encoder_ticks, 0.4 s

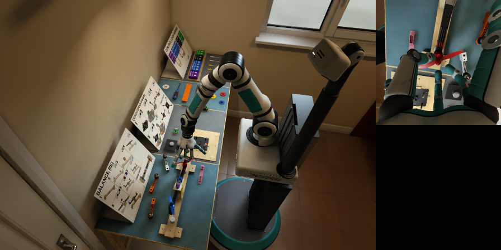R joints 1 29 131 46 28 -1, 440 77 134, 0 34 -94, 74 -63 -23, 33, tips 0 -24 147, 112 -36 129, 14 19 146, -14 20 146, -113 -37 129. Torso joints 780. Base. Camera 279 887 1378, 12 -64 -76, -98 -19 1
2063,2374,3542,2569,2367,2034,33,0,-24,147,112,-36,129,14,19,146,-14,20,146,-113,-37,129,780,0,0,2048

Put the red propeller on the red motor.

2062,2379,3541,2570,2365,2218,33,0,-25,146,112,-36,129,15,19,146,-14,20,146,-112,-37,129,780,0,0,2048
